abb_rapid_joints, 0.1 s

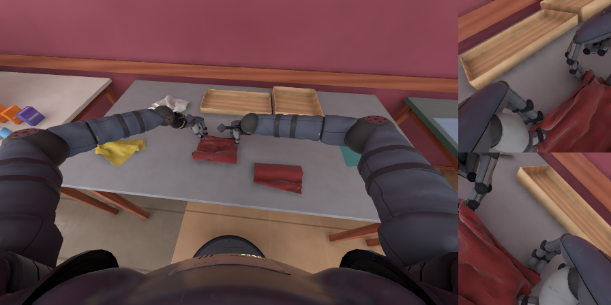R joints 77 24 -101 87 42 -53 73, 608 -29 21, -1 7 -100, 98 20 1, 45, tips 15 17 125, 24 77 126, 6 77 125, -10 40 65, -21 39 59. L joints 75 40 -97 82 87 -31 22, 614 119 35, -14 -31 -94, -91 41 0, 0, tips 15 -36 125, 24 -49 125, 8 -49 126, -10 -43 56, -22 -42 51. Torso joints 683. Base. Head 0 54. Camera 123 0 584, 58 0 -81, 0 -100 0
T_ROB_R: MoveAbsJ [76.5,23.6,-100.8,86.7,42.3,-52.7,72.6], vmax, fine, tool0;
T_ROB_R: g_MoveTo 45.1;
T_ROB_R: Set_thumb [15.0,16.6,124.7];
T_ROB_R: Set_index [24.0,76.5,126.1];
T_ROB_R: Set_middle [6.5,76.9,125.3];
T_ROB_R: Set_ring [-9.8,40.4,64.5];
T_ROB_R: Set_little [-21.2,38.9,58.8];
T_ROB_L: MoveAbsJ [74.9,40.4,-96.8,81.8,86.6,-30.8,21.8], vmax, fine, tool0;
T_ROB_L: g_MoveTo 0.0;
T_ROB_L: Set_thumb [14.7,-35.7,125.2];
T_ROB_L: Set_index [24.4,-48.5,124.9];
T_ROB_L: Set_middle [7.6,-49.4,126.5];
T_ROB_L: Set_ring [-9.9,-42.7,55.6];
T_ROB_L: Set_little [-21.9,-41.8,50.7];
Set_torso [682.6];
Set_base [0.0,0.0,0.0];
Set_head [0.0,54.4];

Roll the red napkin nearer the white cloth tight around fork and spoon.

T_ROB_R: g_MoveTo 47.8;
T_ROB_R: Set_thumb [15.1,14.8,124.5];
T_ROB_R: Set_index [24.2,78.4,126.1];
T_ROB_R: Set_middle [6.6,78.0,125.2];
T_ROB_R: Set_ring [-9.9,40.5,65.3];
T_ROB_R: Set_little [-20.9,38.8,59.3];
T_ROB_L: MoveAbsJ [74.8,40.3,-96.8,81.7,86.7,-30.8,21.7], vmax, fine, tool0;
T_ROB_L: Set_thumb [15.7,-50.3,120.7];
T_ROB_L: Set_index [22.5,-42.8,122.5];
T_ROB_L: Set_middle [5.9,-41.9,122.6];
T_ROB_L: Set_ring [-10.2,-42.2,56.1];
T_ROB_L: Set_little [-21.3,-41.3,51.1];
